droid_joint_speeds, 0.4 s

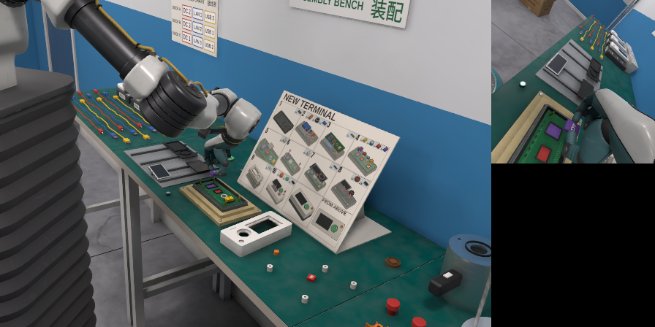R joints -15 52 95 82 -55 -59, 336 -411 55, 0 -1 -100, 64 77 0, 6, tips 17 32 107, 18 60 108, 7 45 63, -11 43 56, -22 42 51. Torso joints 458. Base. Camera -791 -803 625, 88 24 -41, 29 -96 5

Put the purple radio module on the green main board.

[-0.18, 0.11, 0.10, 0.12, 0.16, 0.01, 1.00, 0.000, 0.000, 0.000, 0.000, 0.000, 0.000, 0.000, 0.000, 0.000, 0.000, 0.000, 0.000, 0.000, 0.000, 0.000, 0.000, 0.000, 0.000, 0.000]
